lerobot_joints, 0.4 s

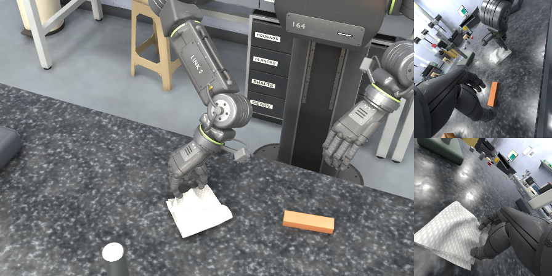R joints 104 19 -124 80 71 -74 112, 629 -153 29, 0 0 -100, 70 -72 0, 26, tips 11 9 105, 18 58 105, 5 36 63, -8 34 55, -18 33 50. L joints 97 52 -88 112 80 -62 28, 522 128 148, 0 0 -100, -81 59 0, 49, tips 13 -8 104, 18 -70 105, 3 -70 105, -10 -70 102, -23 -72 92. Torso joints 656. Camera 1239 143 836, -66 -27 -70, -38 93 0
{"right_j1.pos": 104.1, "right_j2.pos": 19.1, "right_j3.pos": -123.9, "right_j4.pos": 79.9, "right_j5.pos": 71.4, "right_j6.pos": -74.5, "right_j7.pos": 112.0, "right_grip.pos": 32, "right_thumb_x.pos": 11.0, "right_thumb_y.pos": 9.0, "right_thumb_z.pos": 104.6, "right_index_x.pos": 18.0, "right_index_y.pos": 58.3, "right_index_z.pos": 105.2, "right_middle_x.pos": 5.2, "right_middle_y.pos": 36.3, "right_middle_z.pos": 62.5, "right_ring_x.pos": -8.2, "right_ring_y.pos": 34.3, "right_ring_z.pos": 54.9, "right_little_x.pos": -17.8, "right_little_y.pos": 33.1, "right_little_z.pos": 49.7, "left_j1.pos": 97.2, "left_j2.pos": 51.8, "left_j3.pos": -87.7, "left_j4.pos": 112.4, "left_j5.pos": 80.2, "left_j6.pos": -62.3, "left_j7.pos": 28.3, "left_grip.pos": 61, "left_thumb_x.pos": 12.8, "left_thumb_y.pos": -8.4, "left_thumb_z.pos": 104.4, "left_index_x.pos": 18.0, "left_index_y.pos": -70.1, "left_index_z.pos": 105.0, "left_middle_x.pos": 3.4, "left_middle_y.pos": -70.0, "left_middle_z.pos": 105.5, "left_ring_x.pos": -10.5, "left_ring_y.pos": -70.1, "left_ring_z.pos": 102.4, "left_little_x.pos": -23.3, "left_little_y.pos": -71.8, "left_little_z.pos": 91.7, "t1.pos": 655.8}

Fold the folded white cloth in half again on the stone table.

{"right_j1.pos": 102.9, "right_j2.pos": 18.9, "right_j3.pos": -124.1, "right_j4.pos": 78.9, "right_j5.pos": 70.7, "right_j6.pos": -73.6, "right_j7.pos": 112.0, "right_grip.pos": 32, "right_thumb_x.pos": 11.0, "right_thumb_y.pos": 8.8, "right_thumb_z.pos": 104.6, "right_index_x.pos": 18.1, "right_index_y.pos": 58.4, "right_index_z.pos": 105.2, "right_middle_x.pos": 5.2, "right_middle_y.pos": 36.5, "right_middle_z.pos": 62.0, "right_ring_x.pos": -8.2, "right_ring_y.pos": 34.2, "right_ring_z.pos": 54.4, "right_little_x.pos": -17.4, "right_little_y.pos": 33.1, "right_little_z.pos": 49.1, "left_j1.pos": 97.2, "left_j2.pos": 51.8, "left_j3.pos": -87.7, "left_j4.pos": 112.4, "left_j5.pos": 80.2, "left_j6.pos": -62.3, "left_j7.pos": 28.3, "left_grip.pos": 61, "left_thumb_x.pos": 12.9, "left_thumb_y.pos": -8.5, "left_thumb_z.pos": 104.4, "left_index_x.pos": 18.0, "left_index_y.pos": -70.2, "left_index_z.pos": 105.0, "left_middle_x.pos": 3.4, "left_middle_y.pos": -70.2, "left_middle_z.pos": 105.5, "left_ring_x.pos": -10.5, "left_ring_y.pos": -70.3, "left_ring_z.pos": 102.4, "left_little_x.pos": -23.5, "left_little_y.pos": -71.9, "left_little_z.pos": 92.1, "t1.pos": 655.8}
